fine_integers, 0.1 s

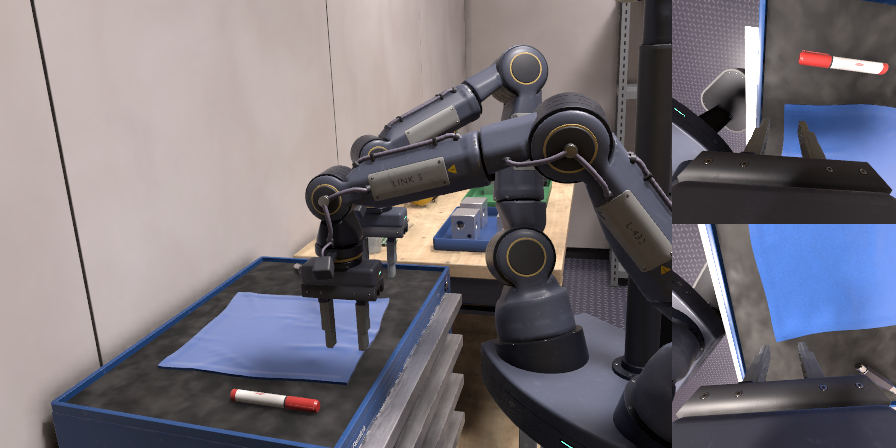R 283 -340 67, 0 -1 -100, 73 -68 0, 40. L 461 -101 68, -1 0 -100, 73 -69 -1, 40. Camera 801 708 491, -37 -89 -27, -91 40 -7
28312,-34015,6735,28743,12514,-53,3967,46079,-10070,6752,-28809,-12433,63,3969

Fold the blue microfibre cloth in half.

27986,-33226,4148,28582,13041,47,3967,46713,-10228,4170,-28638,-12956,-13,3969
